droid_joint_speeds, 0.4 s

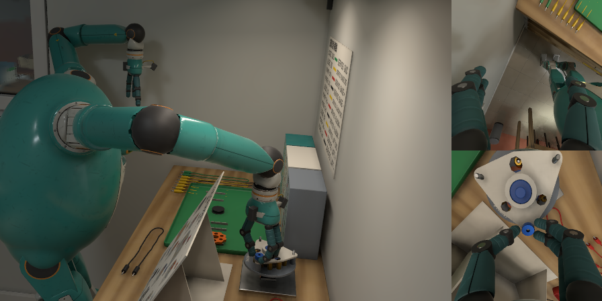R joints 94 99 -99 103 -78 68 -96, 405 -468 101, 0 0 -100, 45 -89 0, 21, tips 0 -19 146, 12 20 147, -12 18 146. L joints 88 122 -52 132 -56 96 -53, 253 375 298, 0 0 -100, 0 -100 0, 126, tips 0 75 145, 12 -74 147, -12 -74 147. Torso joints 471. Base. Camera -59 -1386 691, 35 88 -31, 94 -34 7

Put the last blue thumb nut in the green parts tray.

[0.16, -0.01, -0.16, -0.02, 0.04, -0.01, 2.07, 0.82, 0.000, 0.000, 0.000, 0.000, 0.000, 0.000, 0.000, 0.000, 0.000, -0.02, 0.02, 0.04, 0.00, 0.02, 0.00, -0.01, 0.00, 0.000, 0.000, 0.000, 0.000, 0.000, 0.000, 0.000, 0.000, 0.000, -0.003, 0.000, 0.000, 0.000]
